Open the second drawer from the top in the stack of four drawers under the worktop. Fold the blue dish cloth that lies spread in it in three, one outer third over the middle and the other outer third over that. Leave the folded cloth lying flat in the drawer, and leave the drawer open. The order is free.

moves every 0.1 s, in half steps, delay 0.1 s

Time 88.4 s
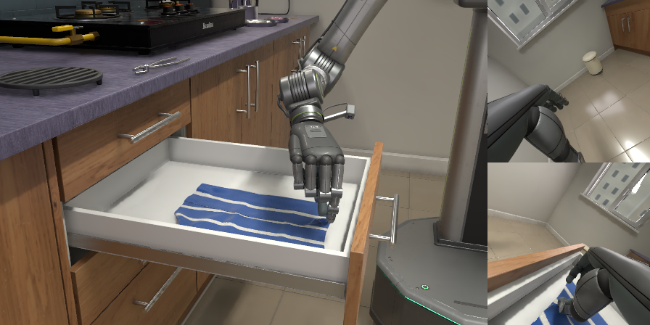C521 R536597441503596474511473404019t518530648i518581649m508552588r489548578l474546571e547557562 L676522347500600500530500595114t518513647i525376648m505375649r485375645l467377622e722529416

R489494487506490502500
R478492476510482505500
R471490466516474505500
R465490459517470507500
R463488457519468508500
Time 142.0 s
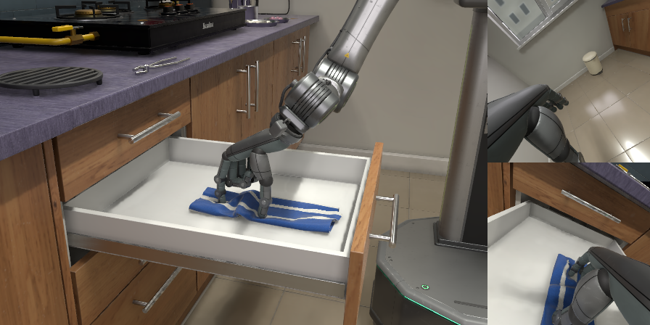C521 R498604461491599489415498553052t518507649i518601650m507552585r488548576l475547569e551560535 L676522347500600500530500595114t518513647i525376648m505375649r485375645l467377622e722529416

R497508510502508500500t500495500i500508499
R497506508t499493500i500508499
R500506506500504502500i500504499l500500501
R498506506500504502500t499491499i500508499
R498506506t498494499i499504499
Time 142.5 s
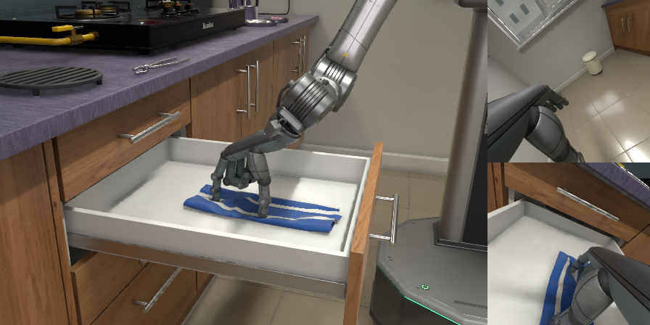C521 R497604462491599489417499556065t519500648i518614649m507552588r488548579l474547571e550560535 L676522347500600500530500595114t518513647i525376648m505375649r485375645l467377622e722529416

R498506506t499491499i500503500
R498506506t499494499i500499501
R500504506502502500500t498491499i500502501
R500504506t498495500i500500501
R498504506t498493498i500504499
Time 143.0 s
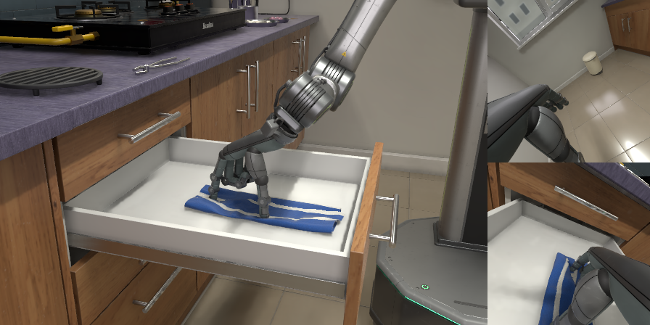C521 R496604463491599489418499558076t518491648i518618649m507552588r488548579l474547571e549560536 L676522347500600500530500595114t518513647i525376648m505375649r485375645l467377622e722529416

Rt499492497i500507498
R500506504t499492497i500509497
Ri501508497
Rt500496498
Rt500500499i500502499
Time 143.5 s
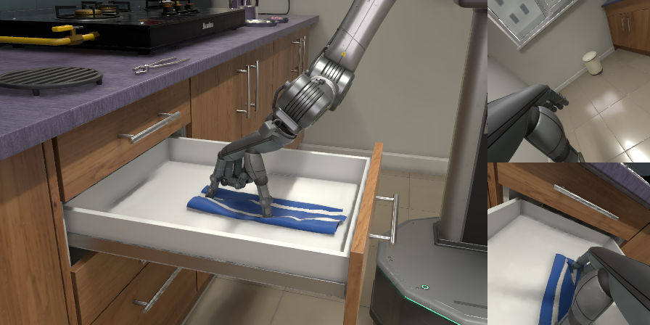C521 R495605464491599489418499558087t517483645i518624648m507552588r488548579l474547571e548559536 L676522347500600500530500595114t518513647i525376648m505375649r485375645l467377622e722529416

Rt500502500i500503499
Rt501505502
Rt503507503
Rt501509503
hold
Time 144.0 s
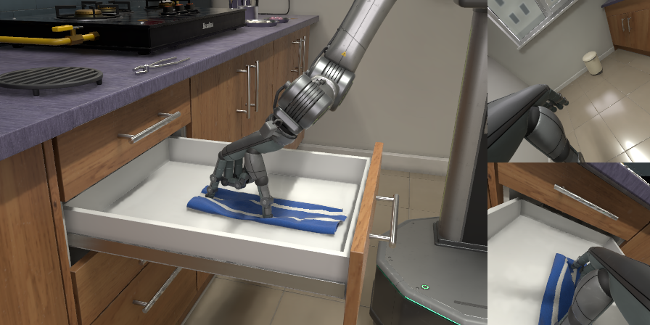C521 R495605464491599489418499558086t518484645i518625647m507552588r488548579l474547571e549559536 L676522347500600500530500595114t518513647i525376648m505375649r485375645l467377622e722529416

Ri500499500
hold
hold
hold
hold
Rt499504501i499505499
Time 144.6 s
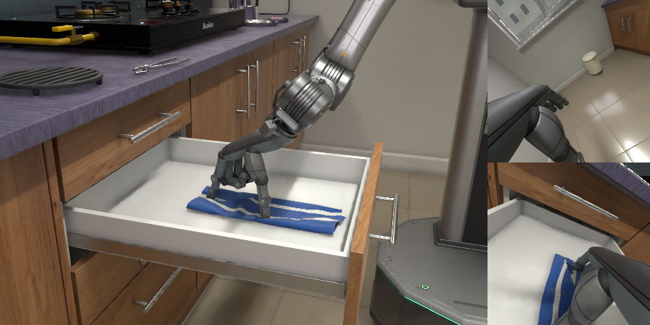C521 R495604464491599489418499558081t519488646i518621649m507552588r488548579l474547571e548559536 L676522347500600500530500595114t518513647i525376648m505375649r485375645l467377622e722529416

hold
Ri500505498
Ri500501500
hold
Rt498504500i500498501
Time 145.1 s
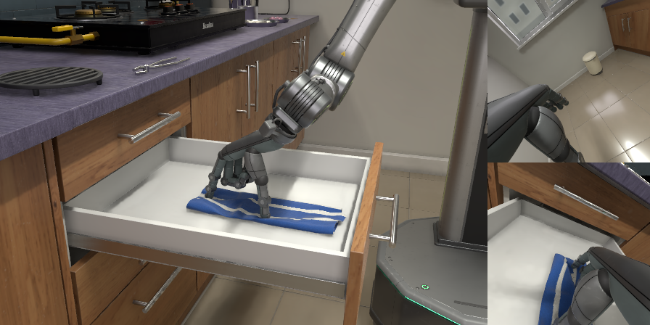C521 R495605464492599489418500558083t519488646i518626647m507552588r488548579l474547571e548559536 L676522347500600500530500595114t518513647i525376648m505375649r485375645l467377622e722529416

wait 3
Rt499503501
hold
Ri500499500
hold
Rt499502500
hold
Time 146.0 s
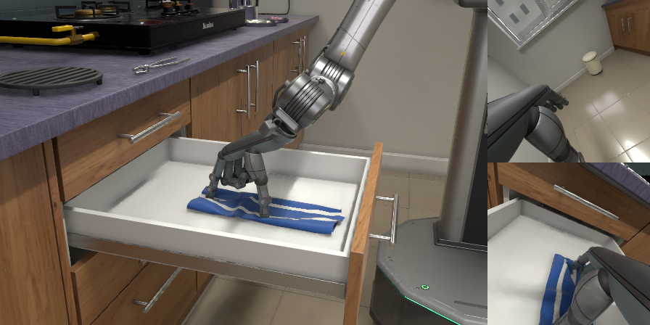C521 R495605464491599489418500558080t518490646i518624648m507552588r488548579l474547571e548559536 L676522347500600500530500595114t518513647i525376648m505375649r485375645l467377622e722529416

hold
Rt499503501
Rt500503501
hold
hold
Rt500502500
hold
hold
Rt499503501
Rt499502500
hold
hold
Rt500502501
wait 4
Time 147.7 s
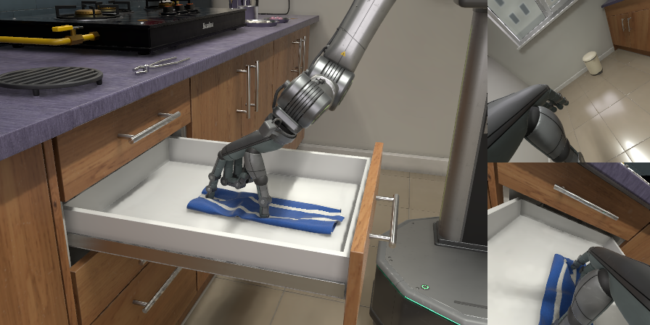C521 R495605464492599489418500558080t518490647i518624648m507552588r488548579l474547571e548559536 L676522347500600500530500595114t518513647i525376648m505375649r485375645l467377622e722529416

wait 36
Rt500501500
hold
hold
Rt501501500
hold
hold
hold
R500502502
hold
hold
hold
Rt501502500
hold
hold
hold
hold
hold
R502486502
R502470500
R502458500500500500500t501500501
R502452498t499497501
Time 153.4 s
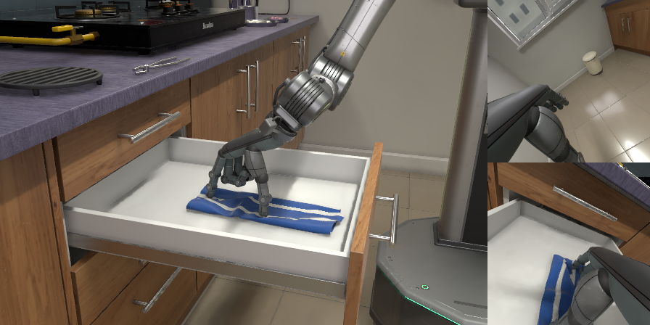C521 R495603464491599489418499558079t519492646i518624648m507552588r488548579l474547571e548559536 L675522347500600500530500595114t518513647i525376648m505375649r485375645l467377622e722529416

R502452500498498498500t498496500
R502454498t498497500
R502470500
R502484500
hold
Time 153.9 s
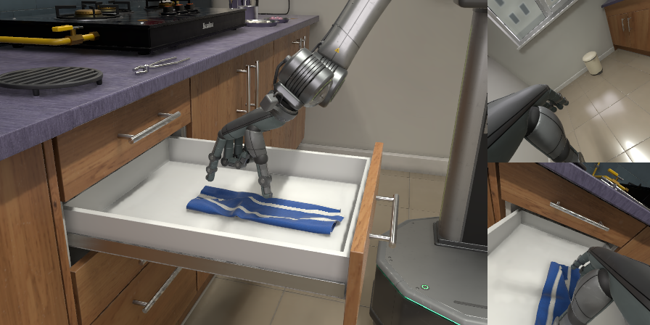C521 R496593463492599488418500557083t518487647i518624648m507552588r488548579l474547571e544557536 L676522347500600500530500595114t518513647i525376648m505375649r485375645l467377622e722529416

hold
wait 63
R496498502498500498500t500504501i500496501
R490498503496500496500t500507501i500490502
R483500507495500494500t500510501i500487502
R481502507495500494500t500510500i500487501
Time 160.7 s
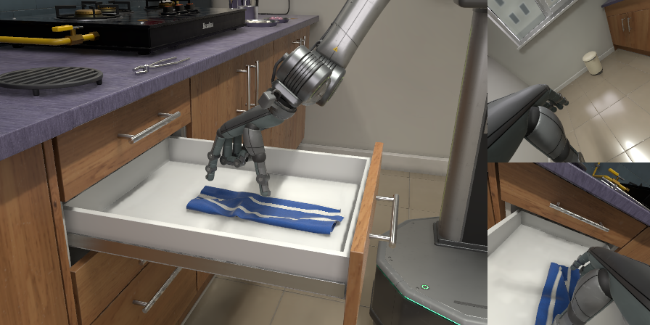C521 R495593463493599487418502557077t518491648i518620649m507552588r488548579l474547571e542556537 L676522347500600500530500595114t518513647i525376648m505375649r485375645l467377622e722529416

R477502508493502493500t500511500i500489500
R477502508493502491500t500511500i500490500
R475500508493500491500t500511500i500490500
R477500508493500491500t500511500i500490500
R475502508493500493500t500511500i500490500
